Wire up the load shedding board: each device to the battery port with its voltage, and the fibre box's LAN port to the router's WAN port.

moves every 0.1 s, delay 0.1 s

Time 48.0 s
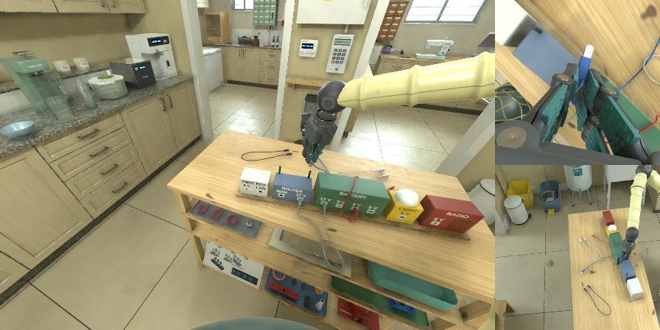C539 R556604387497598518598499518011e644509302

R464511446499522500500e472470500
R460519453499519501500e462471511
R458529463499516501500e453476524
R460537481499509500500e450487535
R464539497499503501500e453499540
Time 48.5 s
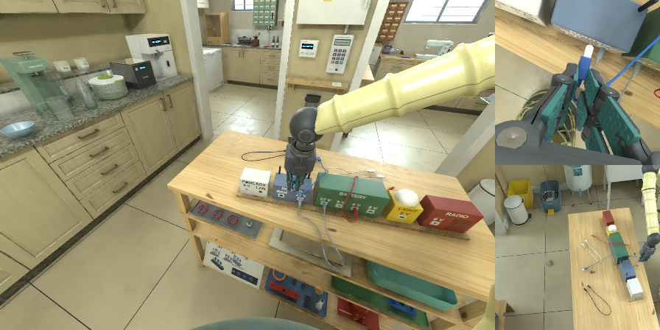C539 R537613361504598518598499480011e626493305

R473533504e465505534
R481524504e475506525
R489512502e487504514
Re496502505
R499500500500500500500
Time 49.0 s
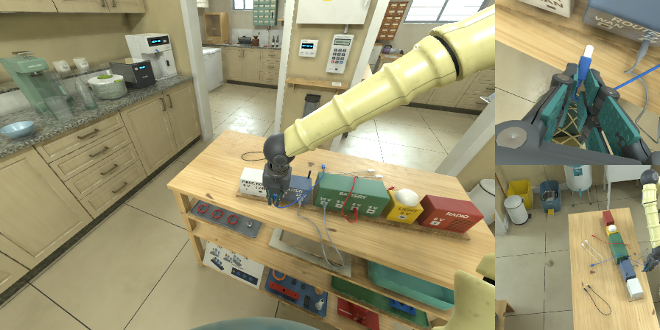C539 R524628360504598517597500477011e608493320

hold
hold
hold
R500500500
hold
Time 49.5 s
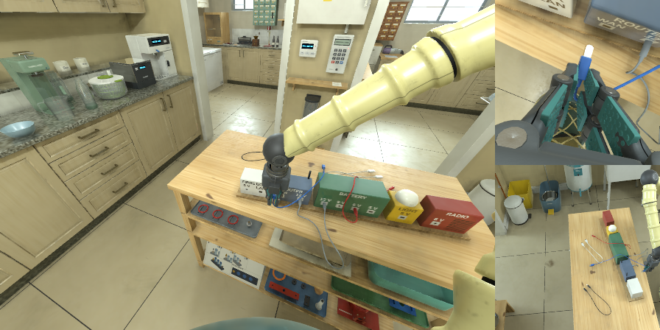C539 R524628361504598517597500477011e608494320

hold
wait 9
R501505501497500488500e475501515
R502511502494500476500e441497528
R500514503493500470500e419495531
R500513503493500468500e411500530
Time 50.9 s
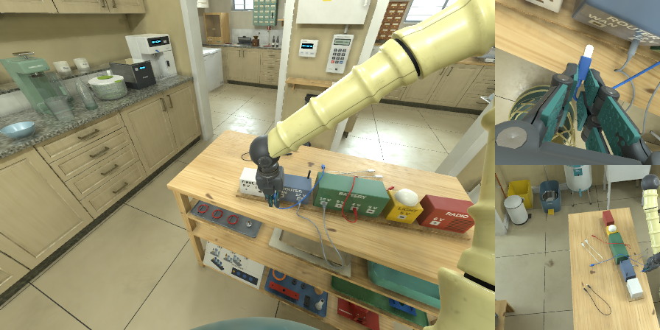C539 R524631361526596511595477478011e596493325

R502513502492500468500e410508528
R502514502492500467500e410517526
R502514503492500465500e408527525
R501514504491500464500e409537523
R501515504491500463500e410548521
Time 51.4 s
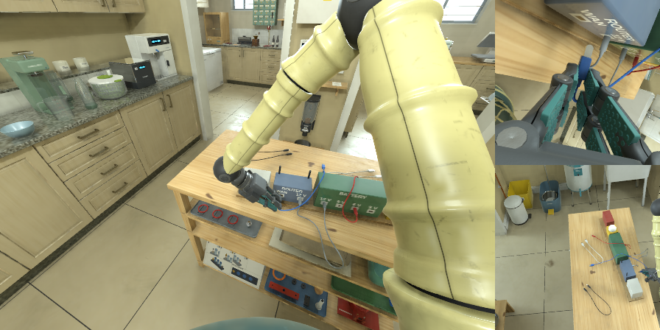C539 R526639363577564499563424485011e550499340

R501517505491499461500e415559519
R501518507491499463500e426564515
R500518508492499468500e441563511
R500512505495499479500e464543506
hold
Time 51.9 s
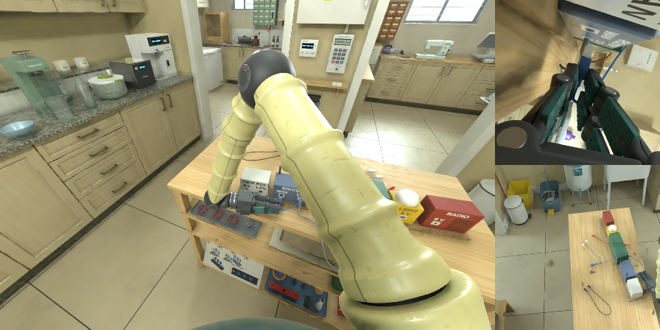C539 R527648366600506493506400500011e511529349

hold
hold
hold
R501501501
R503501501
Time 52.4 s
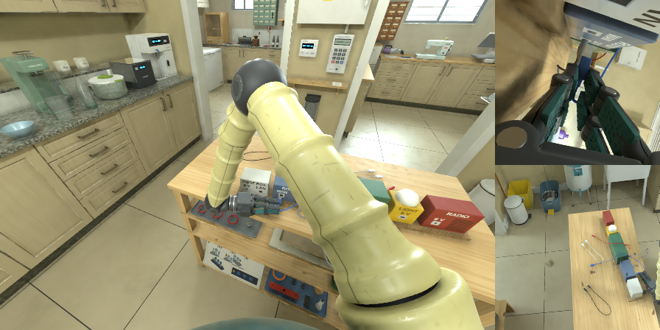C539 R527648367600503494503400500011e507533350

hold
R501501500
hold
hold
R499500503
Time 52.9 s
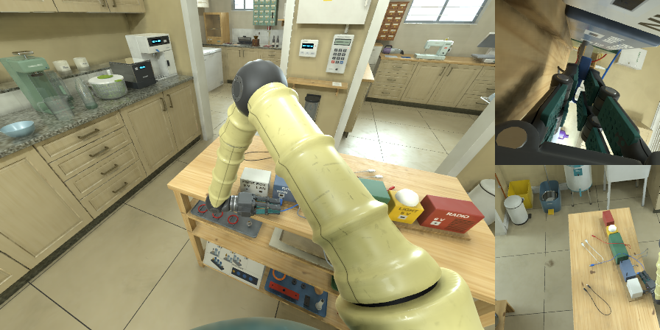C539 R528648367600503494503400500011e507534350

R500500506
R501500506
R503500504
R503500503
R503500504
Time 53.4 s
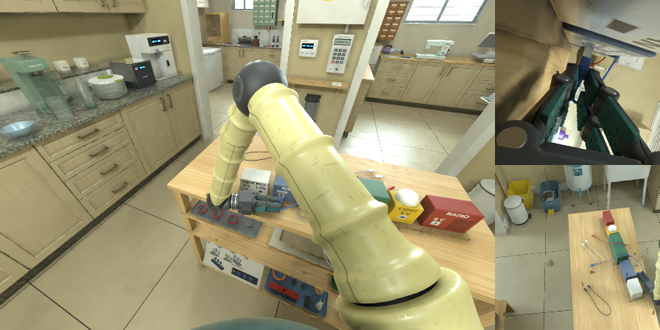C539 R528649370600503494503400500011e507534350

R502501505
R501501504
R501501503500500500500
hold
hold
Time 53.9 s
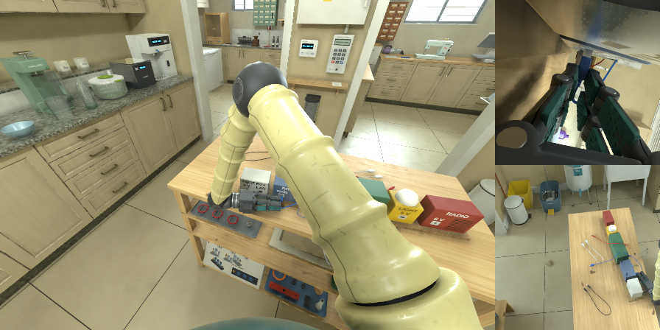C539 R529649371600502493502400499011e507535351

hold
R502500505e505501503
R503500508e507502504
R503500510
R503500510
R503500508
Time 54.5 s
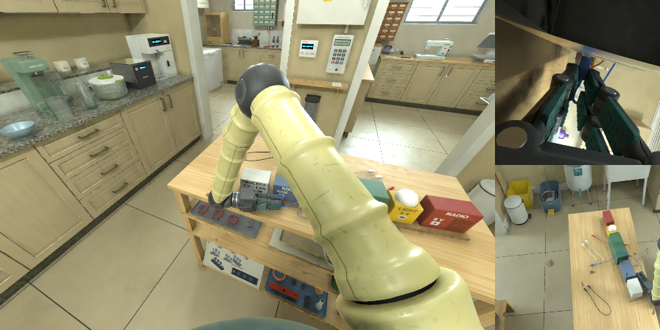C539 R529649373600502493502400500011e509536352

hold
R502500502
R500501499
R500500498
hold
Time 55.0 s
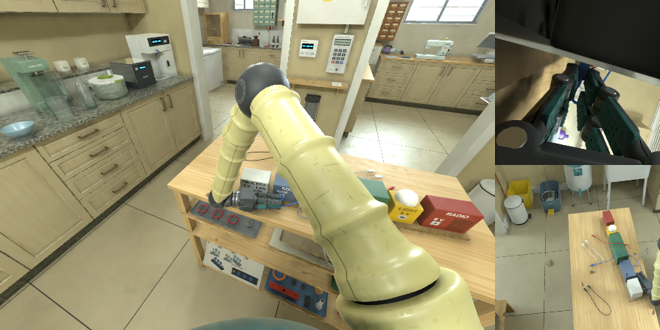C539 R529649373600502493502400499011e508535351

hold
R500500499499500500514
R499500499499500500510
R500500499
hold
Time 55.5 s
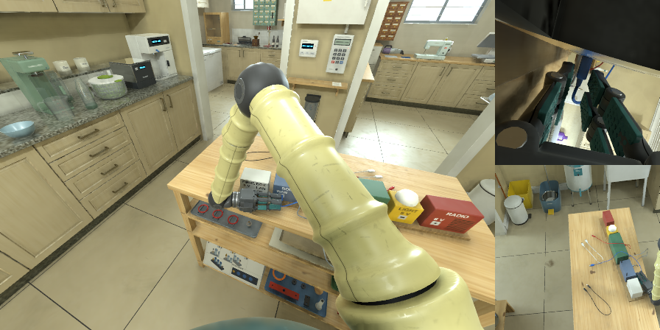C539 R529649373600502494502400500025e508535351

R493498498501501501500
R481495496501501502500e495496496
R478485492502500508500e504478492
R485471487504499519500e526448486
R495459488506499526500e547427479
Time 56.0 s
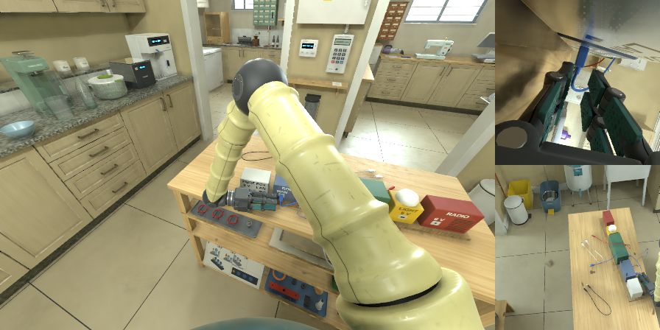C539 R523646371599508494508400499021e508531349

R498452491507498529500e561424473
R497449496507496530500e571427467
R497448498506495529500e578436464
R502451500504494528540e576445460
R510458504502494526540e578457460
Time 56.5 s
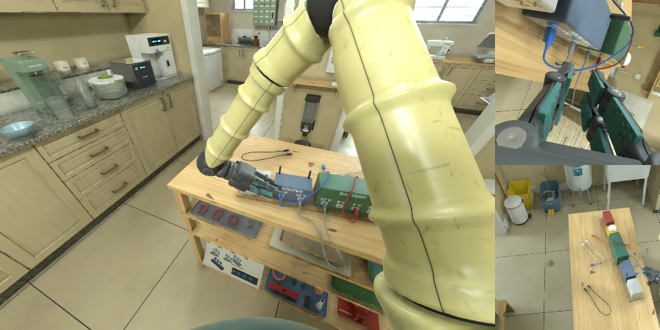C539 R521621367583556504556418490021e540493334

R516464507501494524540e584473465
R525475514500493522540e590489473
R535486519499492519534e589504481
R542494523497492517500e586515485
R545499525496492515500e582523486
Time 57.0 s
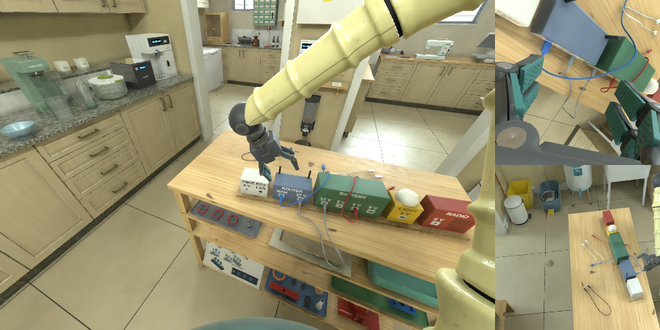C539 R531604373550586514587450499095e586482318

R546501526496491513500e576530486
R547502525496491513500e572535485
R548502524495491513500e567538483
R548501524494490513500e560540484
R546500523494490512500e551540486
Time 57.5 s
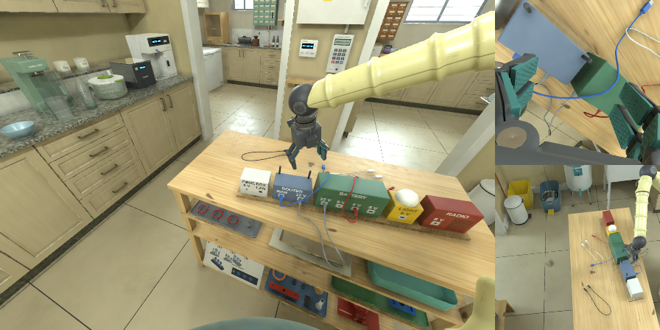C539 R557605387522597511595476518095e627499309

R543500522494491511500e541537488
R537500518494492509500e530531492
R529499514495494507500e520523496
R518499509497496504500e511513498
R507500504
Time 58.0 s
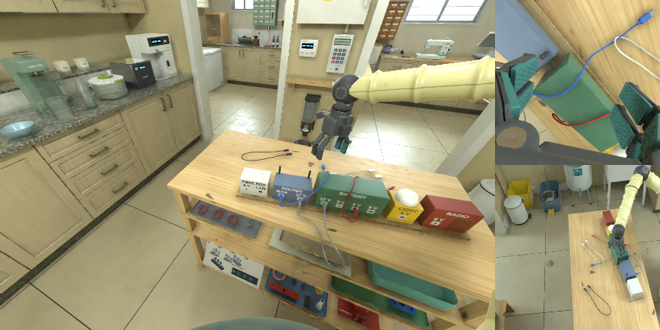C539 R578605397501600501594499535095e648517303

hold
hold
hold
hold
R499499500
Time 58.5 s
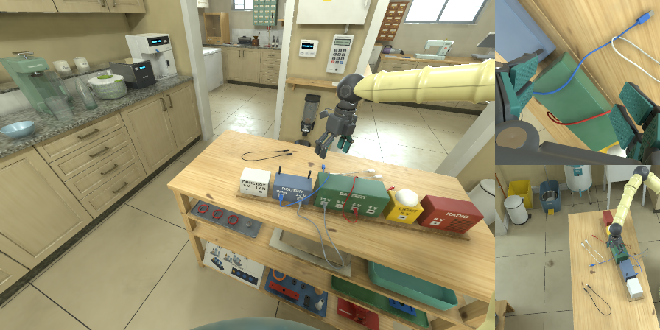C539 R581605399500600500593500537095e649518304

R496498500
hold
hold
hold
R501500499
